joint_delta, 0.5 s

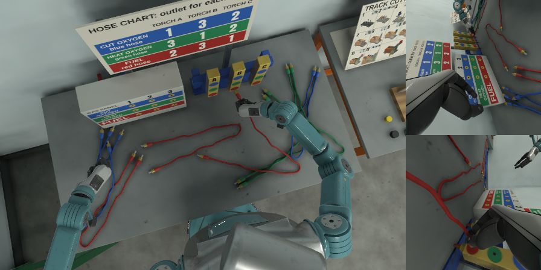R joints 38 35 -33 96 64 -53 -79, 576 -170 82, 68 1 -73, -2 100 0, 0, tips 14 37 125, 16 53 126, 6 45 62. L joints 54 102 -48 126 90 -34 -45, 444 403 254, 56 30 -77, -47 88 0, 9, tips 15 -30 124, 15 -64 125, 6 -44 74. Torso joints 349. Base. Camera 264 85 1274, 18 -5 -98, -26 -96 0

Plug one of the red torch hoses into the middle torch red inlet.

R488508502521492503512500t505534484i507467482m500500501 L500501500500500500500500t500500500i500500500m500500500 B500500500
